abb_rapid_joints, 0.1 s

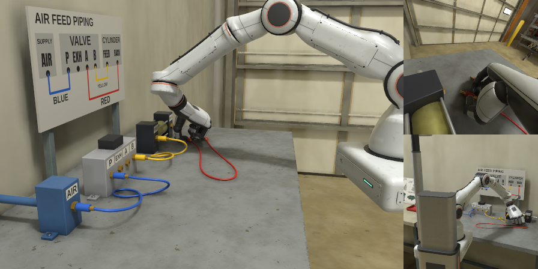R joints 25 57 67 -67 87 130, 601 -444 849, 15 -31 -94, -90 -43 0, 0, tips 25 53 154, 27 82 156, 9 63 90, -14 59 80, -31 59 73. Torso joints 543. Camera 588 891 1232, -2 -97 -26, -100 2 1
MoveAbsJ [25.1,57.4,67.4,-67.3,87.0,130.1], vmax, fine, tool0;
g_MoveTo 0.0;
Set_thumb [25.4,52.6,153.7];
Set_index [26.9,81.7,155.6];
Set_middle [9.2,63.3,90.0];
Set_ring [-14.1,59.4,80.4];
Set_little [-30.7,58.9,72.6];
Set_torso [542.6];

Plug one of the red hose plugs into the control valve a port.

MoveAbsJ [25.2,57.5,67.4,-67.3,87.0,130.1], vmax, fine, tool0;
Set_thumb [26.2,66.4,147.1];
Set_index [28.8,68.4,148.8];
Set_middle [9.3,64.1,89.3];
Set_ring [-14.7,60.5,79.2];
Set_little [-30.5,59.6,72.4];
